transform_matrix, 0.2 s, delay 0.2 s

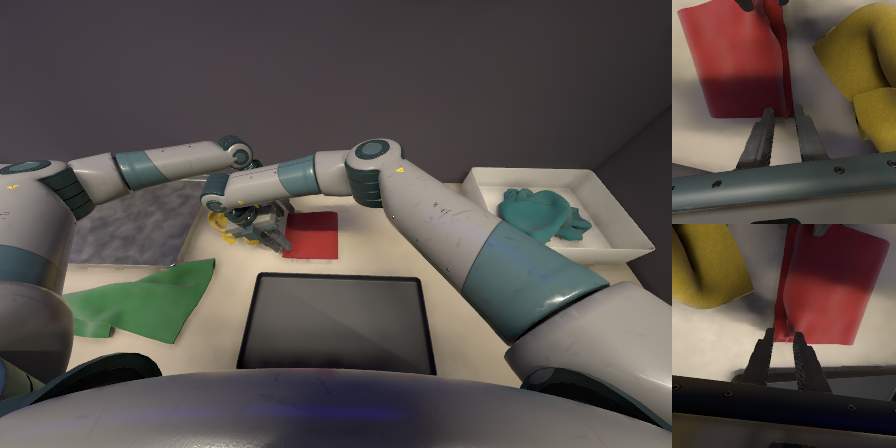R 478 180 43, 2 -34 -94, 5 -94 34, 27. L 616 187 41, 1 -34 -94, -5 94 -34, 27. Base. Camera 128 6 684, 56 2 -83, 3 -100 0
right matrix: 0.999 0.049 0.018 0.478 0.052 -0.939 -0.339 0.180 0.001 0.339 -0.941 0.043; gripper: 0.027
left matrix: -0.999 -0.047 0.011 0.616 -0.048 0.938 -0.342 0.187 0.006 -0.342 -0.940 0.041; gripper: 0.027
base: 0.000 0.000 0.000

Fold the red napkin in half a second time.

right matrix: 0.999 0.052 0.005 0.478 0.052 -0.983 -0.176 0.194 -0.004 0.176 -0.984 0.062; gripper: 0.031
left matrix: -0.999 -0.048 0.007 0.616 -0.048 0.982 -0.180 0.202 0.001 -0.180 -0.984 0.061
